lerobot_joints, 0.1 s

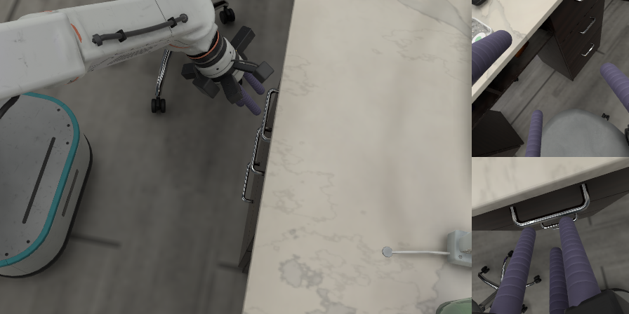R joints 119 -6 46 86 75 54 49, 694 103 141, 54 0 -84, 42 -87 27, 35. L joints 137 120 64 114 90 79 -71, 499 506 303, 68 -51 -52, -66 -74 -13, 116. Torso joints 531. Camera 682 -344 949, 0 38 -93, 98 18 8
{"right_j1.pos": 119.2, "right_j2.pos": -5.7, "right_j3.pos": 45.8, "right_j4.pos": 85.7, "right_j5.pos": 75.2, "right_j6.pos": 53.7, "right_j7.pos": 48.9, "right_grip.pos": 30, "left_j1.pos": 137.2, "left_j2.pos": 119.8, "left_j3.pos": 64.1, "left_j4.pos": 114.4, "left_j5.pos": 90.1, "left_j6.pos": 79.2, "left_j7.pos": -71.1, "left_grip.pos": 100, "t1.pos": 530.7}

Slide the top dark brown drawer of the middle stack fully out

{"right_j1.pos": 118.1, "right_j2.pos": -5.8, "right_j3.pos": 45.6, "right_j4.pos": 83.9, "right_j5.pos": 75.5, "right_j6.pos": 53.6, "right_j7.pos": 47.6, "right_grip.pos": 30, "left_j1.pos": 137.2, "left_j2.pos": 119.8, "left_j3.pos": 64.1, "left_j4.pos": 114.4, "left_j5.pos": 90.1, "left_j6.pos": 79.2, "left_j7.pos": -71.1, "left_grip.pos": 100, "t1.pos": 530.6}
